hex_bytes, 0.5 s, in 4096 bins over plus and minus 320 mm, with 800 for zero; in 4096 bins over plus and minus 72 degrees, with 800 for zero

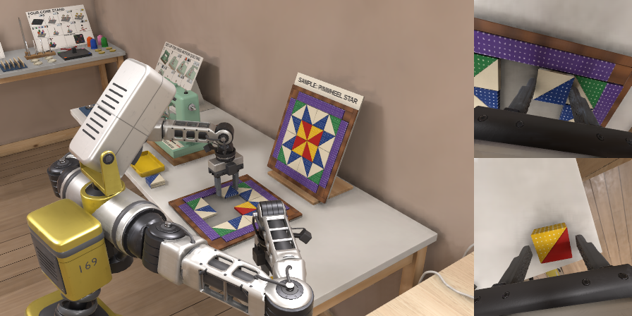R 53 841 932, 0 100 0, 36 0 -93, 74. L -69 849 1407, 0 100 0, 85 0 53, 55. Base. Camera 1658, -2 46 89, 100 4 0

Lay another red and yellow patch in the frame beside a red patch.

8008008008008008008DF8008008008008007F98DE800800800
